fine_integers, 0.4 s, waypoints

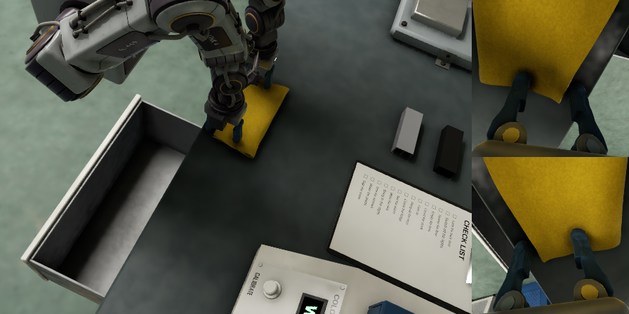R 269 -76 531, 9 -1 -100, 99 -4 9, 47. L 276 87 531, 10 0 -100, -99 4 -10, 47. Base. Camera 374 -550 1303, -6 48 -87, 91 39 15
26936,-7606,53051,22189,21215,937,4743,27580,8684,53062,-21295,22098,-1004,4707,0,0,0

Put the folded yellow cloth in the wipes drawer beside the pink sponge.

27284,-7624,52751,22316,21335,843,2855,27913,8682,52764,-21412,22216,-847,2795,0,0,0
